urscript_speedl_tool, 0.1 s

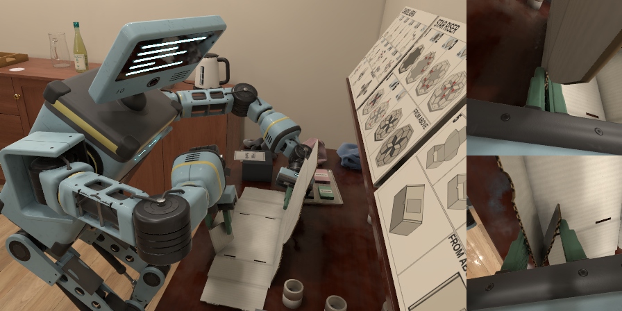R -13 612 819, 20 98 -4, 96 -21 -20, 38. L 188 612 944, -29 36 -89, -95 -24 21, 2. Base. Camera 669, 2 43 90, 100 -4 0

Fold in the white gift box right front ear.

speedl(in_tool([-0.070, 0.013, 0.003, -0.14, -0.01, 0.08]), a=5) # right
rq_move(102) # right
speedl(in_tool([0.000, 0.000, 0.000, 0.00, 0.00, 0.00]), a=5) # left
rq_move(255) # left
set_base([0.000, 0.000, 0.00])
